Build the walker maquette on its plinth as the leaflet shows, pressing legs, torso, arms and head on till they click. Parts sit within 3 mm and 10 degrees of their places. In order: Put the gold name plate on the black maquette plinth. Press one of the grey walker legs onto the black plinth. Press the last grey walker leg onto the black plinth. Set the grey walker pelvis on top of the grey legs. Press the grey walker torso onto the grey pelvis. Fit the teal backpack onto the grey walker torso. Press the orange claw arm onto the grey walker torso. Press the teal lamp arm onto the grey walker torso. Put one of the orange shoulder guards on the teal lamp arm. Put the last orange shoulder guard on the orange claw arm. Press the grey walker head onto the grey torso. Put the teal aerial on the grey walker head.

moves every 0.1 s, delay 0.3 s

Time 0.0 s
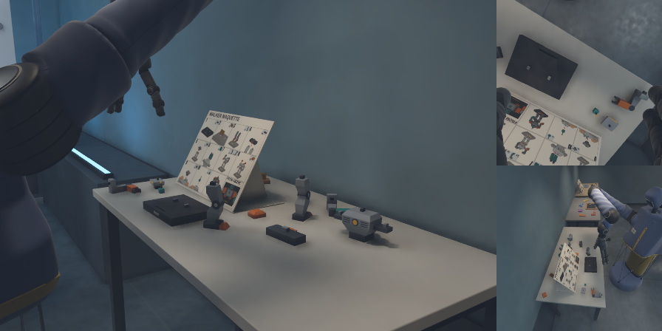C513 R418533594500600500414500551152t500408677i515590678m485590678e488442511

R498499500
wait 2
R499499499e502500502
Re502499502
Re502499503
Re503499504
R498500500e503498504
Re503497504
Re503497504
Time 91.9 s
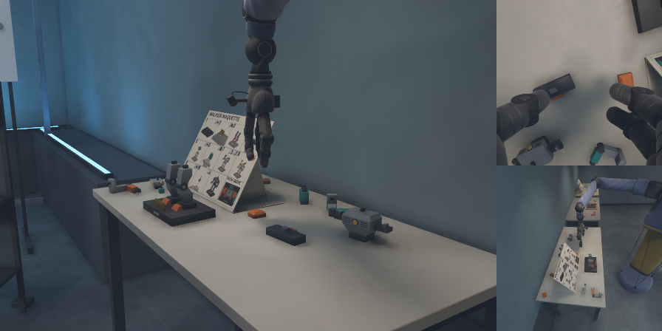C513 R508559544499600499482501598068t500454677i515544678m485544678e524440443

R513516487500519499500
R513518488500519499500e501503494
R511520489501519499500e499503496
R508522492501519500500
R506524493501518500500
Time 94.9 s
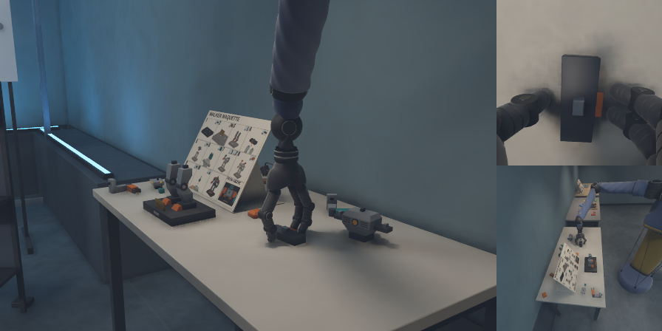C513 R523604532500600500577500563068t500454677i515544678m485544678e523453444

Rt500505500i500495500m500495500
Rt500506500i500494500m500495500
Rt500506500i500494500m500495500
Rt500506500i500494500m500495500
Rt500506500i500494500m500495500
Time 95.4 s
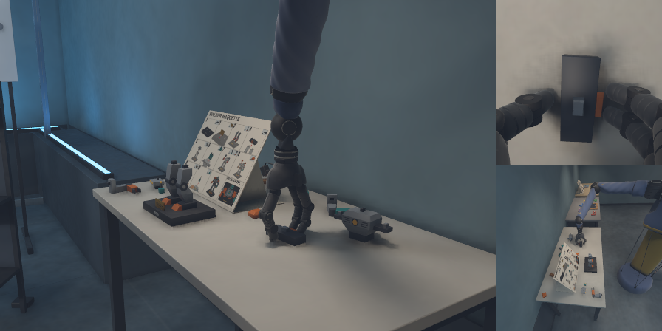C513 R523604532500600500577499563058t500459677i515539678m485540678e523453444

Rt500506500i500494500m500495500
Rt500502499i500498499m500499499
Rt500511497i500491498m500492498
Rt500521493i500484495m500485496
Rt500528489i500479493m500479494
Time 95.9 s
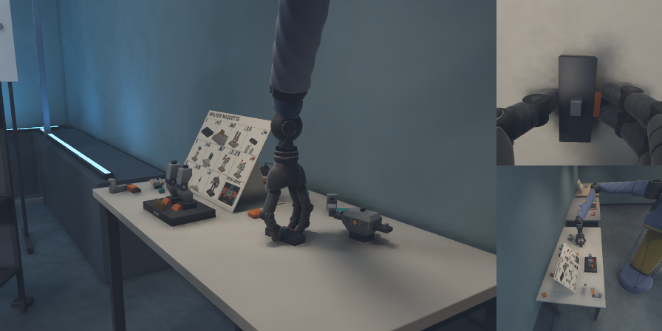C513 R523604532500600500577499563044t500467677i515533679m485534679e523453444

R499498499t500527490i500479493
Ri500478493m500479494
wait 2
R499495500
R499492500
R499488500
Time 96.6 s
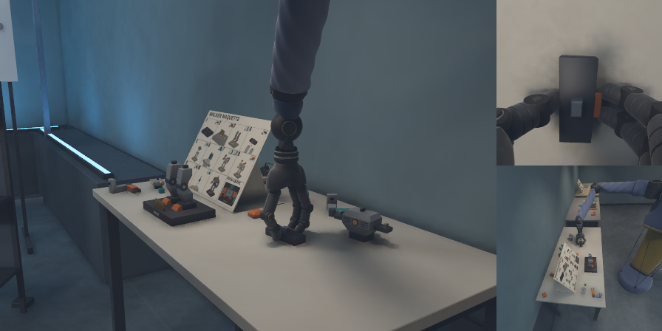C513 R523604532500600500577499563041t500469676i515532678m485533678e523453444

R498486499
R498487499
R499490500
R500494500
hold
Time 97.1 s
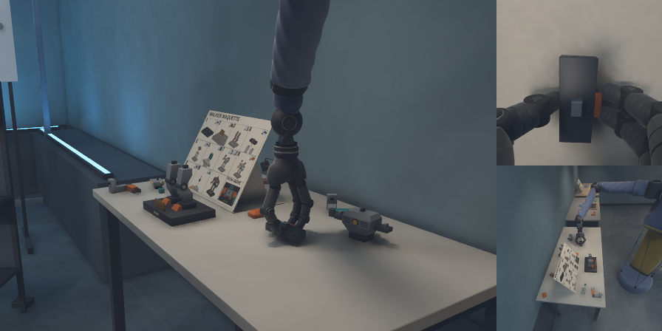C513 R523601532500600500577499563041t500469676i515532678m485533678e524452442

R499498499
hold
R499497499500499500500
R499494499500497500500
R498489499500493500500
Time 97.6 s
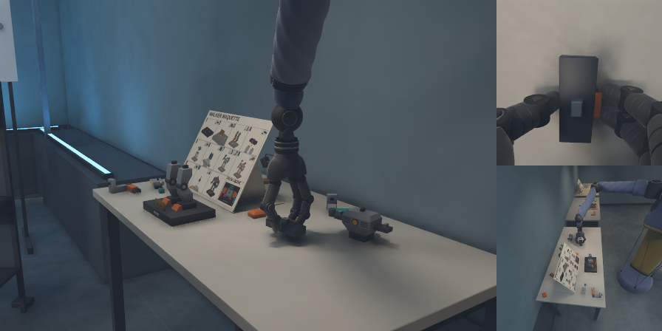C513 R523599532500600500577499563041t500469676i515532678m485533678e524451441

R497483499500488500500
R497478499500484500500
R497474500500483500500
R496472501500482500500
R496473502499481500500
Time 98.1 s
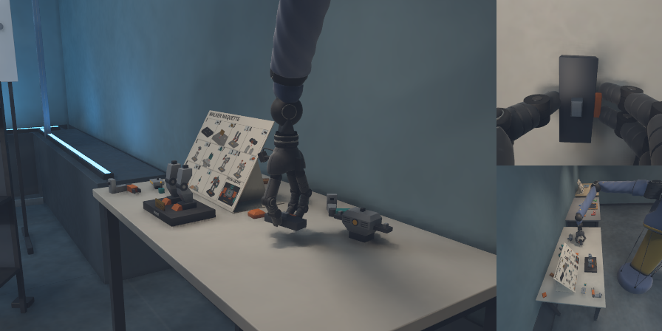C513 R523594532500600501568499573041t500469676i515532678m485533678e524450439

R496474504499481500500
R494475505499481500500
R492475505500481500500
R490475504500482500500
R488477504500482500500
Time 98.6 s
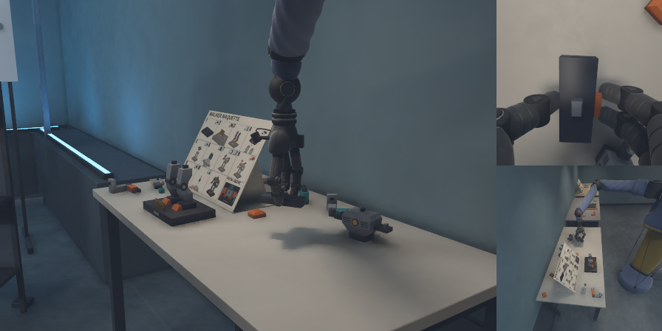C513 R521580533500600500539500592041t500469676i515532678m485533678e524448435

R487477507500481500500e501493506
R487477509499481500500
R485478511499482500500
R483483511500482500500
R482486512500482500500
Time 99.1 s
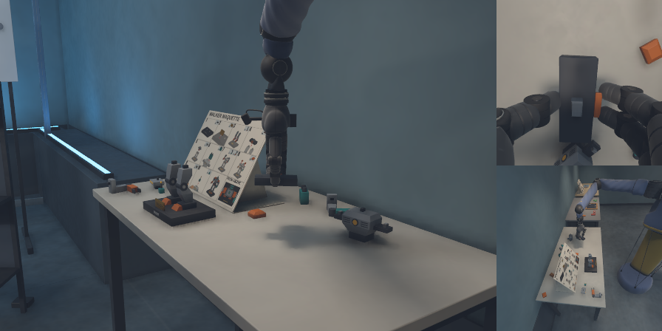C513 R516568537500600501505499600041t500469676i515532678m485533678e524445434

R481489512500481500500
R480491512500481500500
R479492512500482500500
R478494513500482500500e497495519
R477496514500482500500e497494521
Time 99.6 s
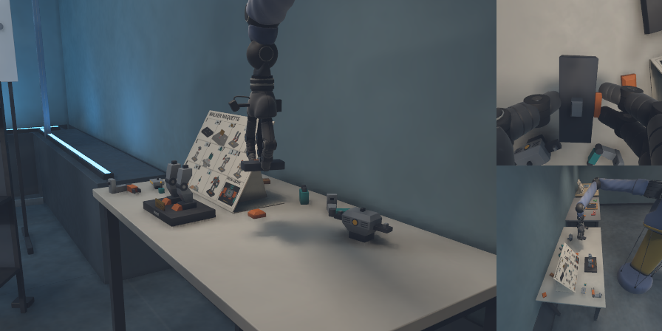C513 R507561543500600501470499595041t500469676i515532678m485533678e524443440

R478497514500482500500e497497520
R479497514500481500500e496496522
R479498514500481500500
R478497514500481500500
R477498513500482500500
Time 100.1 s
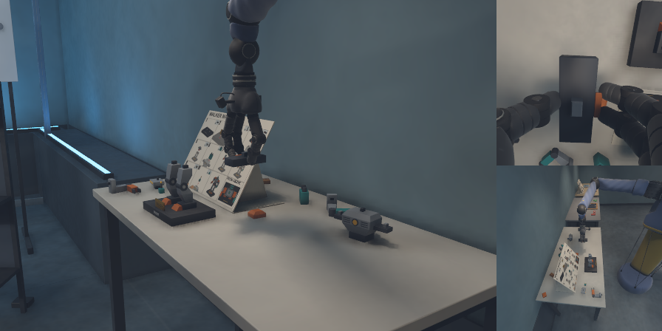C513 R496560551500600501440499580041t500469676i515532678m485533678e523440450

R477497514501482500500
R477498513501481500500
R478498512500481500500
R478499512500482500500e493496522
R477499514501482500500
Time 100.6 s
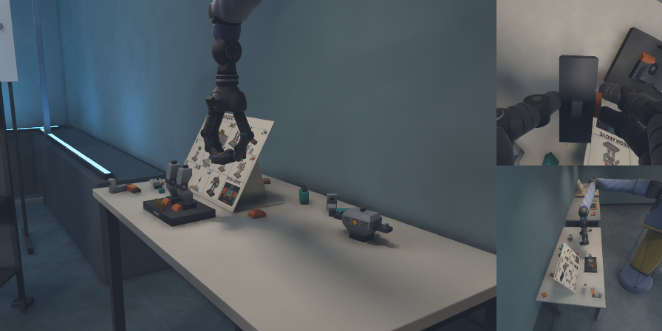C513 R485559559500600501416499554041t500469676i515532678m485533678e520439461

R478498514501481500500
R478497514500481500500
R478497514500482500500
R479497514500482500500
R479498513500481500500
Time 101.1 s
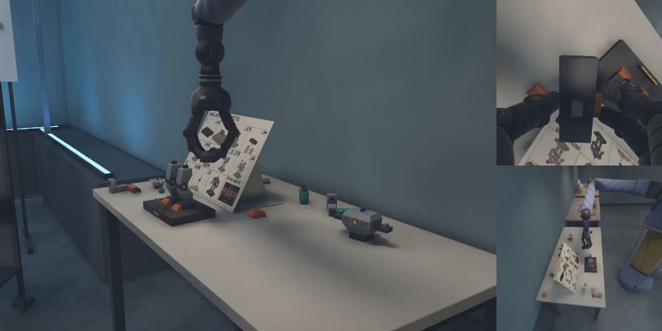C513 R474560567500600501402499521041t500469676i515532678m485533678e517437472

R478498513501481500500e490496522
R478498513501482500500
R478498514501482500500
R478500514500482500500
R478499514500481500500
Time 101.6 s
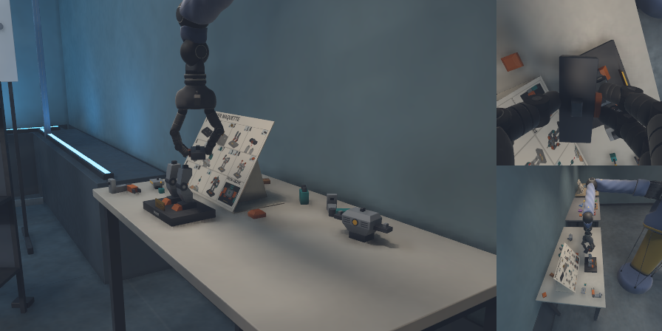C513 R462559575499600501401500486041t500469676i515532678m485533678e512435484

R480501512501482500500
R481504511501483500500
R487508507501487500500
R492509504500492500500e493503512
R497506500500496500500
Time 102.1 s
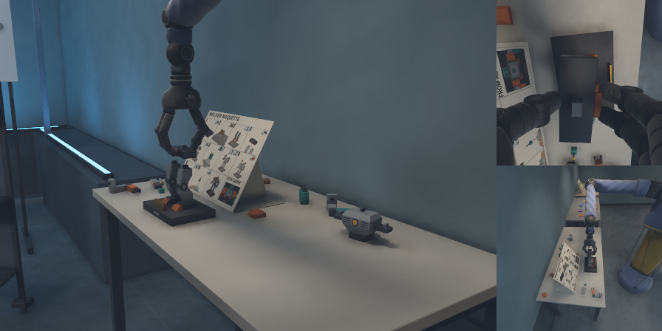C513 R452561582499600501411500454041t500469676i515532678m485533678e506434495

hold
R498499498
hold
hold
R499500500
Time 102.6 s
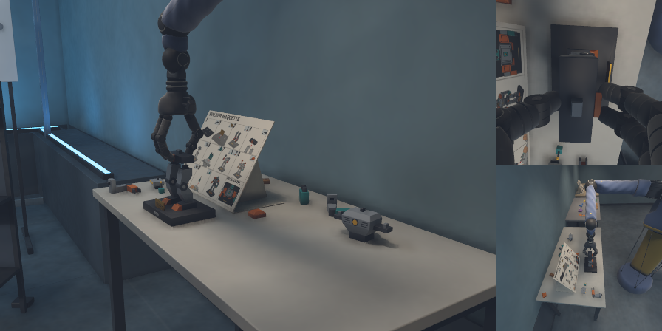C513 R449564584499600501417500444041t500469676i515532678m485533678e504434500

R498502500
hold
hold
R499498499
hold
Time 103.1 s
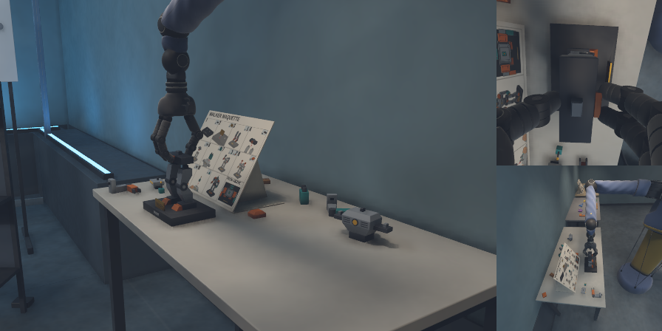C513 R449565584499600501417500444041t500469676i515532678m485533678e504435500

hold
R499500499
R499503499
R498505500
R498506500
R498506499
R499506499
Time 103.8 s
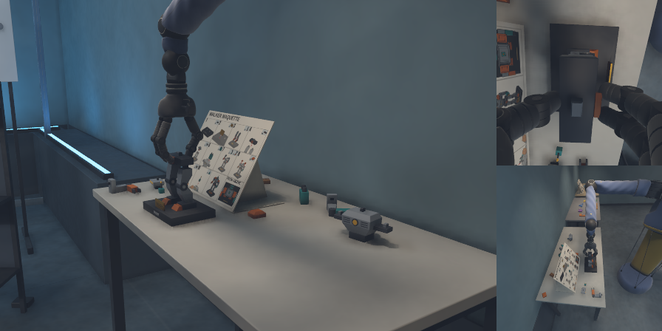C513 R449566584499600501417500444041t500469676i515532678m485533678e504435500

R499503499
hold
hold
R499501499
R498500499t500520494i500483496m500484496
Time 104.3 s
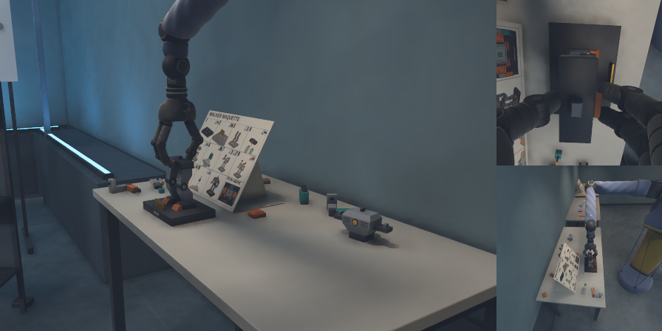C513 R449569584499600501417500444041t500469676i515532678m485532678e503437501

R498499499t500507498i500494499m500494499
Rt500499500i500501500m500501500
Rt500498500i500502500m500502500
Rt500497500i500503500m500503500
Rt500497500i500504500m500504500
R499499499t500491500i500508500m500508500
Rm500506500
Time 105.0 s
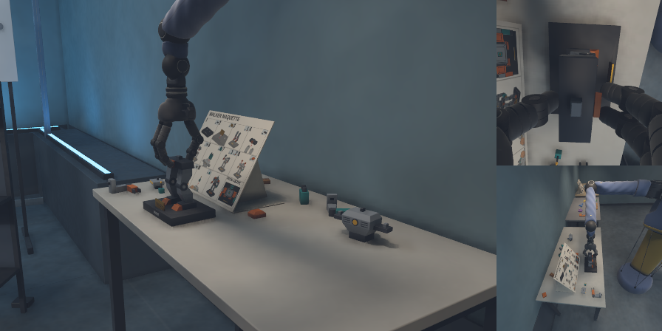C513 R449569584499600501417500444046t500466676i515534678m485534678e503437501

Rt500494500
Ri500502500
hold
hold
R499487498
R501475497t500496500i500504500m500504500
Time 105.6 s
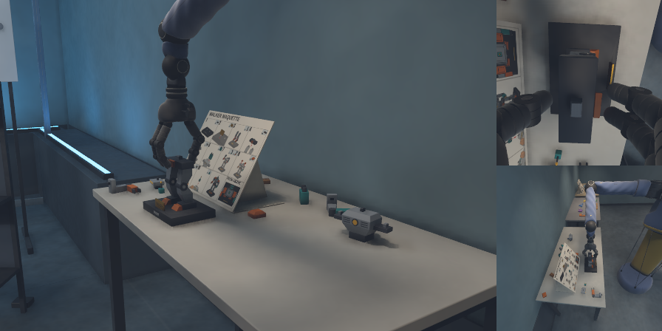C513 R449569584499600501417500444062t500457676i515541678m485541678e503437501

R510471492t500492500i500508500m500508500e506487487
R523476486500499499500
R537486480
R545496476499499500500
R548501475499498500500e518503462
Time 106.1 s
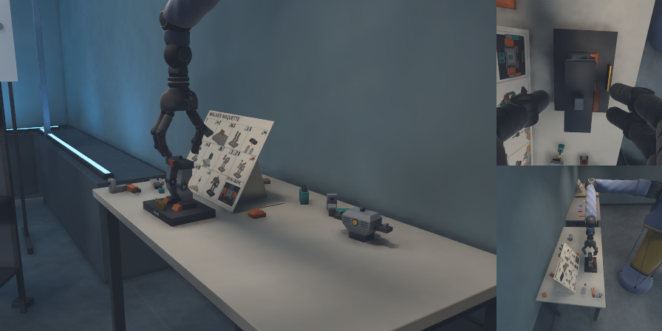C513 R452560582499600501417500444071t500452676i515546678m485546678e505433497

R546502475e516503463
R544501476500498499500e514505465
R544500477500498499500e512506467
R544500476e511504466
R545500474500499499500
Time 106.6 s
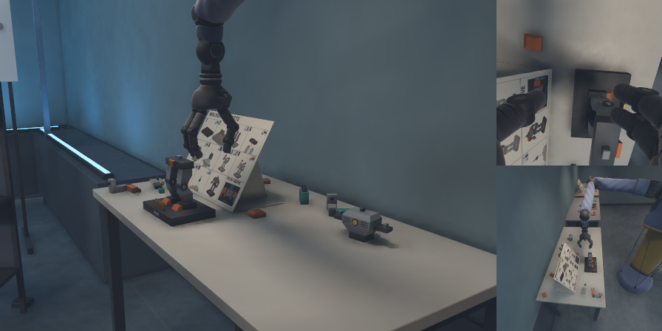C513 R476559570499600501419500442077t500449676i515549678m485549678e515433478

R546500474500498499500
R545500475
R545502475499498500500
R546502475e505506474
R546501476500498499500e504505475
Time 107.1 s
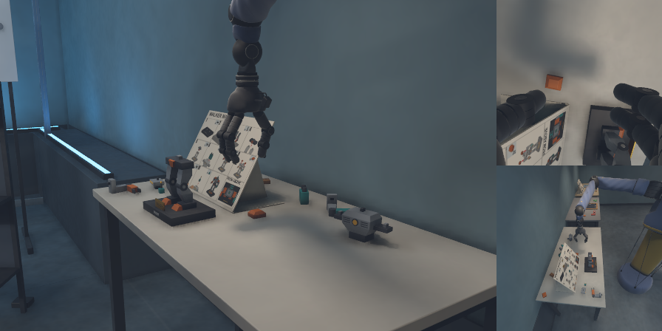C513 R502560557499600501421500439077t500449676i515549678m485549678e521436458

R546500476e503504477
R545501476500499499500
R545503476500498499500
R544506476
R544508476500498499500
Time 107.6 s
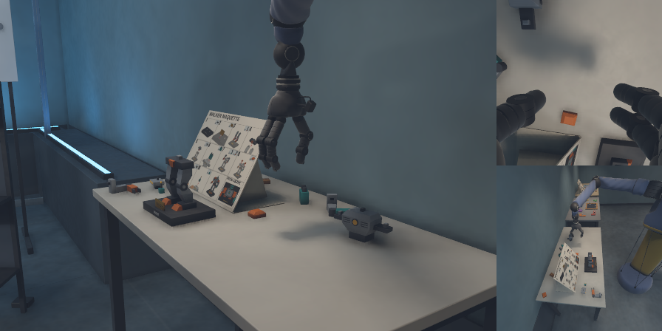C513 R527562544499600501423500437077t500449676i515549678m485549678e524439442

R546511478
R547514482500499498500e499502504
R546519487500498498500e498501515
R541522493500498499500
R533524498
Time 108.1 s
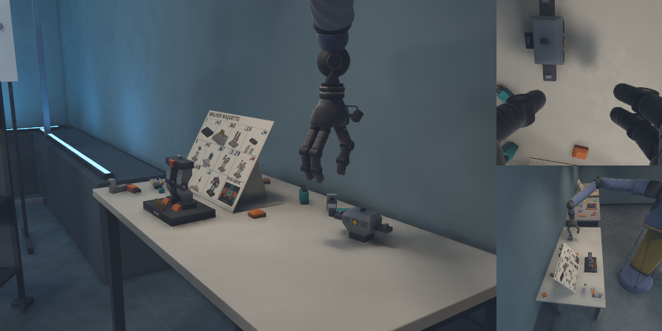C513 R552567532499600501425500434077t500449676i515549678m485549678e524442433

R523522501500499498500
R511516502
R503509502
R500503501
hold
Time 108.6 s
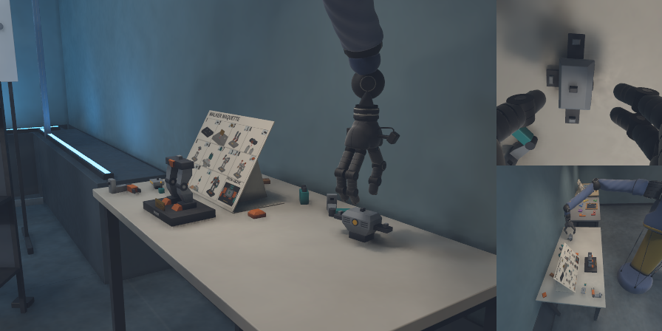C513 R570579530499600500427499432077t500449676i515549678m485549678e524444442

hold
R497509501500500500500e498511511
R496520502e498517515
R497526501
R499523500
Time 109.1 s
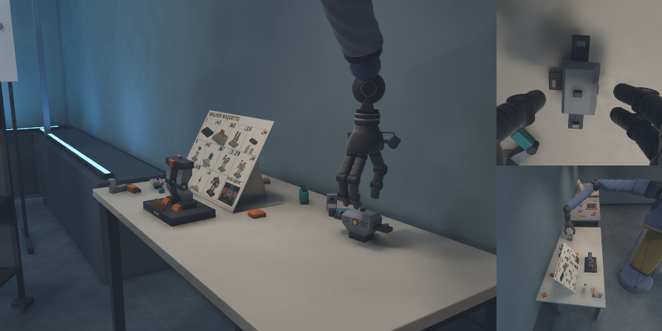C513 R571582531501600500427500432077t500449676i515549678m485549678e523444444

R498515499
R498507498
R498502497
hold
hold
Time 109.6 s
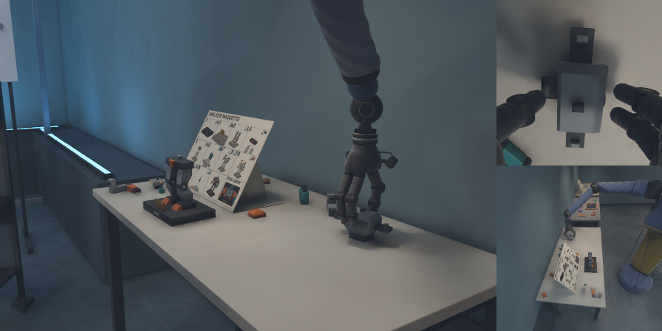C513 R571594532500600500427500432077t500449676i515549678m485549678e523450449

R499498500
hold
hold
R500497499
R501496499t500504500i500496500m500496500
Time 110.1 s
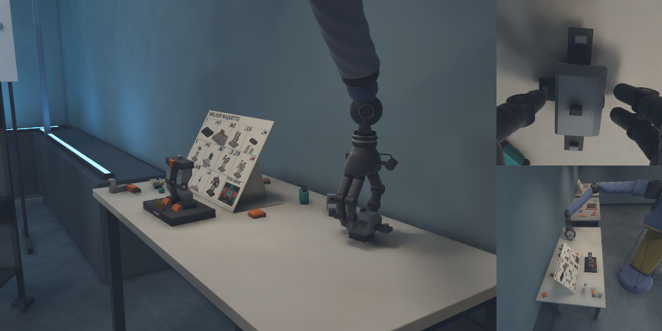C513 R571595531500600500427500432077t500449676i515549678m485549678e523451449

Rt500505500i500495500m500495500
Rt500505500
Rt500505500i500495500m500495500
Rt500505500i500495500m500495500
Rt500505500i500495500m500495500
Rt500505500i500495500m500495500
